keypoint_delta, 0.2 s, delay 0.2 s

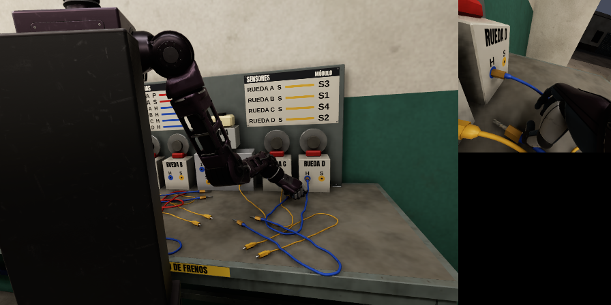R 225 403 926, 21 90 38, 87 0 -49, 14, tips 14 21 91, 14 58 91, 5 36 62, -8 34 55, -18 33 50. Base. Camera 423, -2 22 97, 100 7 0

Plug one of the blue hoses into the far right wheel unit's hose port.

R495508503497500503504500498t500499500i500500500m500500500r500500500l500500500 B500500500
